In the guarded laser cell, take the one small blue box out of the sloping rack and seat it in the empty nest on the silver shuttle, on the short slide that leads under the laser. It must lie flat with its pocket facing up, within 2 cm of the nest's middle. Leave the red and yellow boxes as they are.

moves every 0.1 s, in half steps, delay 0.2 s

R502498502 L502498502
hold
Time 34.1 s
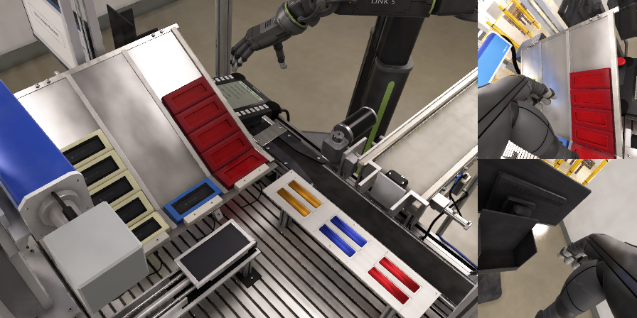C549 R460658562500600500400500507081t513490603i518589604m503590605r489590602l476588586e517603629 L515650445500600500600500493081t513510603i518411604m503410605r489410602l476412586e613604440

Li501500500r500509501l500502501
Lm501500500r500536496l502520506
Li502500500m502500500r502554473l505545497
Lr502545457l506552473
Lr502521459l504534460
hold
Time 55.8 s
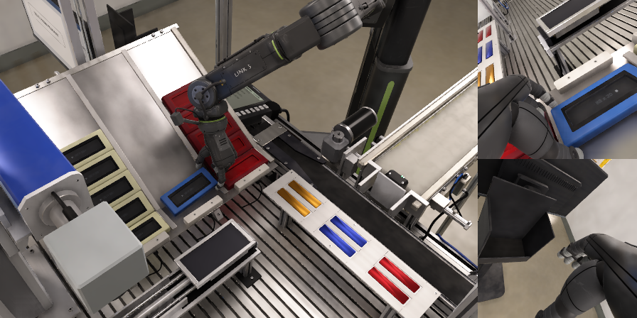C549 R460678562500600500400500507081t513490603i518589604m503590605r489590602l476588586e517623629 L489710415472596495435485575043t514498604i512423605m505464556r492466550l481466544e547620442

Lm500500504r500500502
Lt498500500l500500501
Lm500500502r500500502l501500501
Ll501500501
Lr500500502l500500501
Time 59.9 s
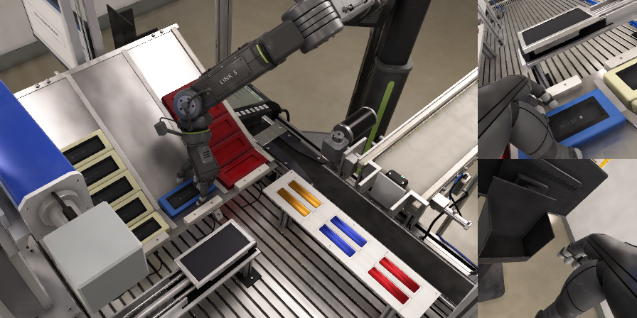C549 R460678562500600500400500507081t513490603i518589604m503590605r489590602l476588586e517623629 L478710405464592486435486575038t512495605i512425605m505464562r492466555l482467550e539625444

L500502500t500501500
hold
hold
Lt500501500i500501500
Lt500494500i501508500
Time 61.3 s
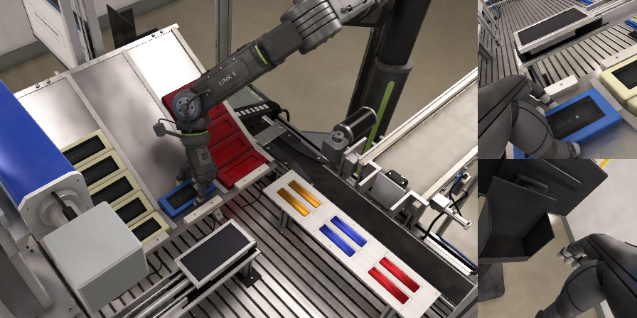C549 R460678563500600500400500507081t513490603i518589604m503590605r489590602l476588586e517623629 L477711404463592486436486575031t513489605i513428605m505464556r492466551l482466545e539625445

L504500502t501475494i504530494m500499498r500500498
Lt500480497i504523497r500499498
Lt500483498i503520498l500499499
Lt500484498i501519498m500499499
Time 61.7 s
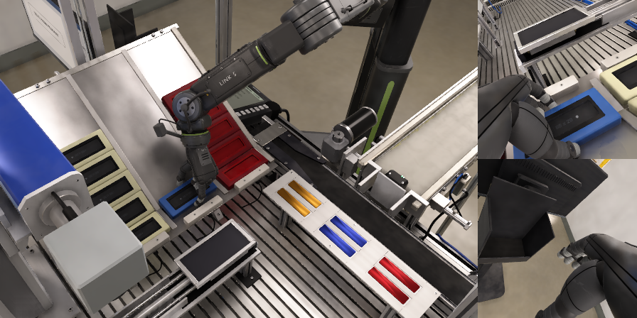C549 R460678562500600500400500507081t513490603i518589604m503590605r489590602l476588586e517623629 L477711404464592486436486575032t513490604i513429605m505463554r492466549l482466544e539625445

Lt500478496i502524496r499499499
Lt502467492i504534491
Lt504456484i506545483
L502498502t504455484
L502494502t504454482i504546481
L502492502498500500500t504456484i506545483
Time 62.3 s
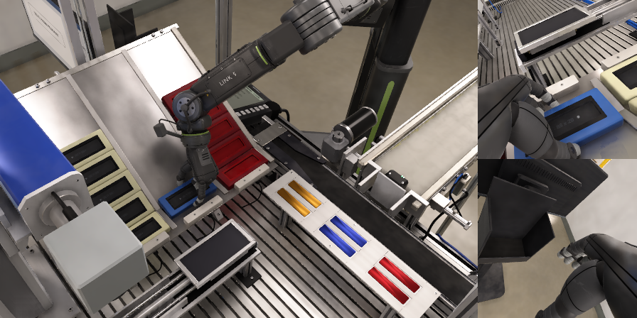C549 R460678562500600500400500507081t513490603i518589604m503590605r489590602l476588586e517623629 L477711404464592486435486575032t513490604i513429605m505462553r491464547l482465543e539626445

L502488502498500498500t503462488i505541487
L504484502t502470492i503535491r500499499
L504482502498500498500t502477495i504529495
L504480502496500498500t501483498i504522498
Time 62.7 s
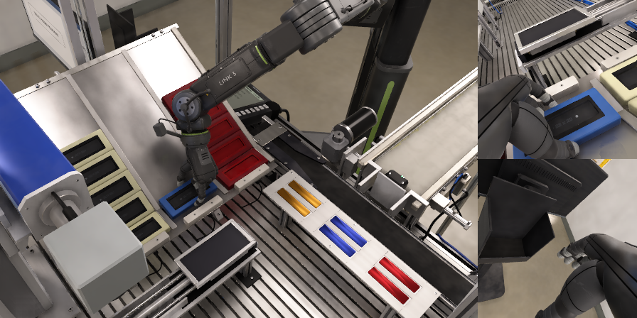C549 R460678562500600500400500507081t513490603i518589604m503590605r489590602l476588586e517623629 L477710404464592485435487575032t513489604i511428605m505462553r491464547l482465543e539625445

L502480502t500487499i503517499
L502480502496500498500t500487499i502515499
L504482502t501479497i502520497
L504484500498500498500t503466492i503531492m500500501r500501501
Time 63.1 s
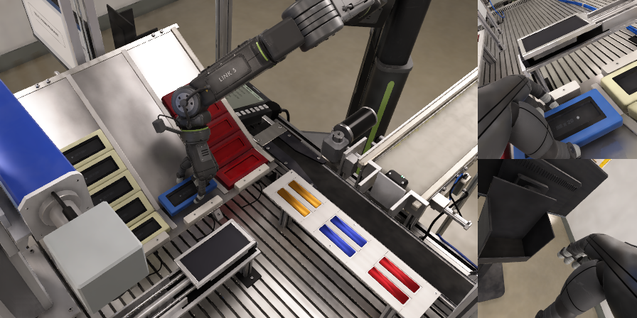C549 R460678562500600500400500507081t513490603i518589604m503590605r489590602l476588586e517623629 L478707404465592484435489575034t512492605i513430605m505462553r491464547l482465543e540623445

L504486500498500498500t505453483i505544483
Lt505453482i505545482
L502492502i506545482r500499500
Lt505456484i505545483m500500499r500499499
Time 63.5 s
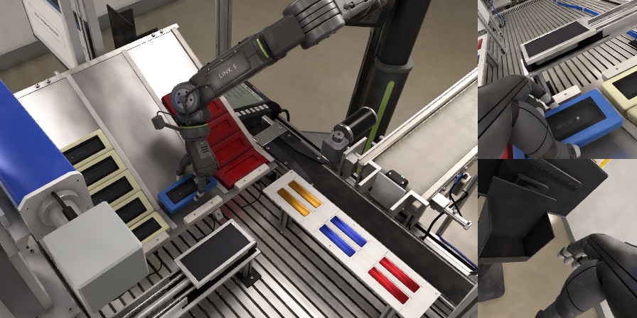C549 R460678562500600500400500507081t513490603i518589604m503590605r489590602l476588586e517623629 L478705404466592483435490576032t512491604i513430605m505462553r491465548l482465543e540622445

Lt505462487i504542486
Lt504469492i503537491
Lt503476495i503530495
Lt501482497i503523497
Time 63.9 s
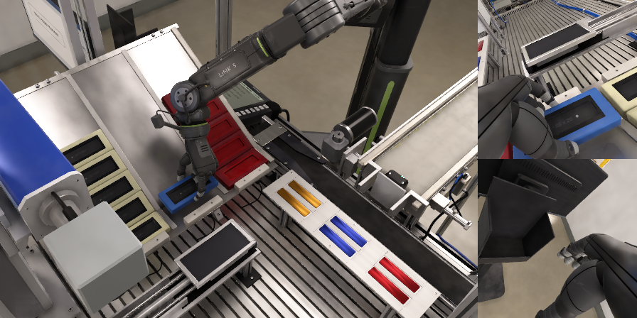C549 R460678562500600500400500507081t513490603i518589604m503590605r489590602l476588586e517623629 L478704404466592482435491576031t513489604i512428605m505462553r491464547l482465543e540622445

Lt500487499i500517499
L504496502
L504494502t501479497i502523497
L504490502t502466492i504532492m500500501
